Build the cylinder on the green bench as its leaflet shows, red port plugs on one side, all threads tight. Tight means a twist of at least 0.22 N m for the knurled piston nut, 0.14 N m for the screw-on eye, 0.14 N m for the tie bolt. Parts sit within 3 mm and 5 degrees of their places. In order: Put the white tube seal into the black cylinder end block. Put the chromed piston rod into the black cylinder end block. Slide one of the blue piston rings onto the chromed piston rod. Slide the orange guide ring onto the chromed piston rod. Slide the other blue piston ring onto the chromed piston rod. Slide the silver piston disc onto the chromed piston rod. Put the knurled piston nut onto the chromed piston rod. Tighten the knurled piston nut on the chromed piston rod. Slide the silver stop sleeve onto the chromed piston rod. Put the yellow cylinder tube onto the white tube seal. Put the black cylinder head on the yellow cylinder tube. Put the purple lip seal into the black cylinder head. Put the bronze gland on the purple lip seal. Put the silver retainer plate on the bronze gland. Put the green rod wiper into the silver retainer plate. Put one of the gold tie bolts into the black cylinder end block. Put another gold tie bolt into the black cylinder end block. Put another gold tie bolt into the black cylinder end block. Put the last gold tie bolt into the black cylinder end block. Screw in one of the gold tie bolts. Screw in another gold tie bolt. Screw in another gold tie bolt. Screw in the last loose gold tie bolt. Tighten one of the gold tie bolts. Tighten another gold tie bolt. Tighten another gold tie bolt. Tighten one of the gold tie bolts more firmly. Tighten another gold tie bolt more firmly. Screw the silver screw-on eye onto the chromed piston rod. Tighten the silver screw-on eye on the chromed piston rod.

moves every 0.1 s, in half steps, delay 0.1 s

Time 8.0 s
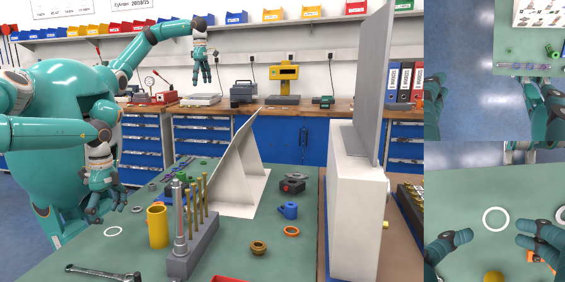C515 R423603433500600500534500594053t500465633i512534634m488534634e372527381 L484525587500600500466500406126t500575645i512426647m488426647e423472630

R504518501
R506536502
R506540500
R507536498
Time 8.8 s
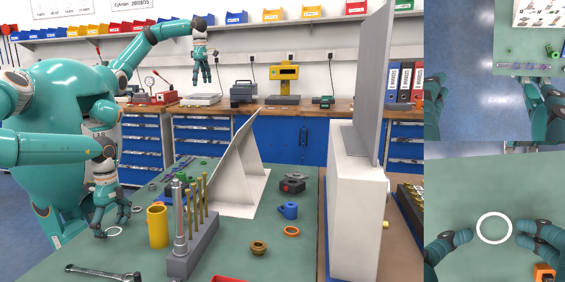C515 R424615433500600500534500594053t500464633i512534634m488534634e374534383 L484525587500600500466500406126t500575645i512426647m488426647e423472630

R500506500
hold
hold
Rt500506497i500495497m500495497
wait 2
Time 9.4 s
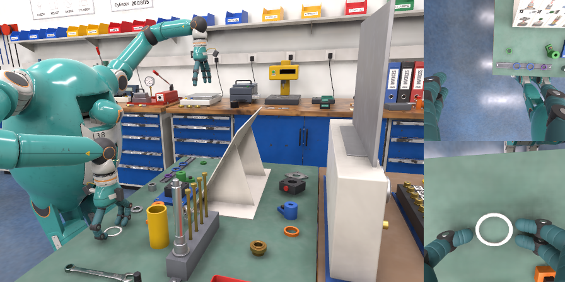C515 R424615433500600500534500594052t500465632i512533633m488533633e374535383 L484526587500600500466500406126t500575645i512426647m488426647e423472630

Ri500497499m500497499
Ri500495500m500495500
Rt500502500i500495500m500495500
Rt500506500i500495500m500495500
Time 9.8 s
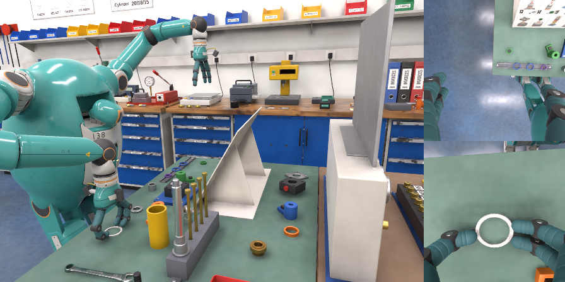C515 R424616433500600500534500594041t500470629i512528631m488528631e374535383 L484525587500600500466500406126t500575645i512426647m488426647e423472630

Rt500504499i500500499m500500499
Rt500506498i500498499m500498499
R500498500i500497498m500497498
R500490500
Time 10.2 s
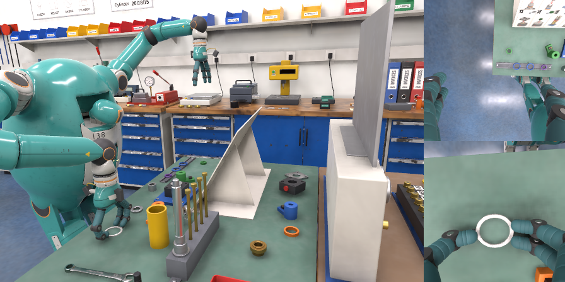C515 R424616433500600500534500594041t500471630i512528631m488528631e374535383 L484526587500600500466500406126t500575645i512426647m488426647e423472630

R500482500
R500478500
R507474511
R520472528
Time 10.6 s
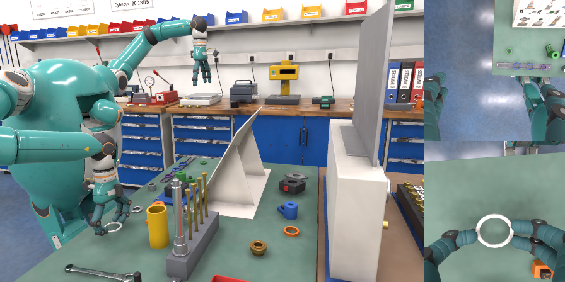C515 R424612433500600500534500594041t500471630i512528631m488528631e373533382 L484525587500600500466500406126t500575645i512426647m488426647e423472630

R535472546
R546472564
R553472575
R558472579
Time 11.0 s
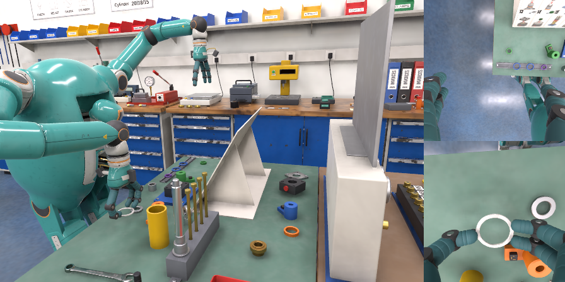C515 R432605445500600500534500594041t500471630i512528631m488528631e384535386 L484525587500600500466500406126t500575645i512426647m488426647e423472630

R561472582
R561470582
R561472582
R565476583
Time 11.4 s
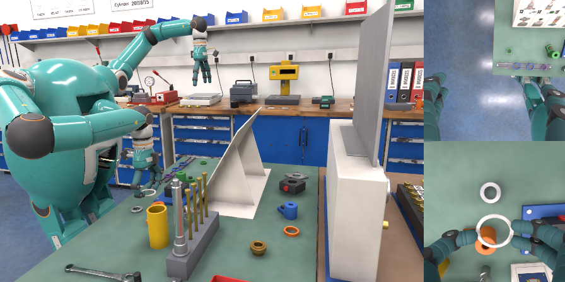C515 R446599463500600500534500594041t500471630i512528631m488528631e403537398 L484525587500600500466500406126t500575645i512426647m488426647e423472630

R561484582
R557492581
R544502568501498498500
R530512548
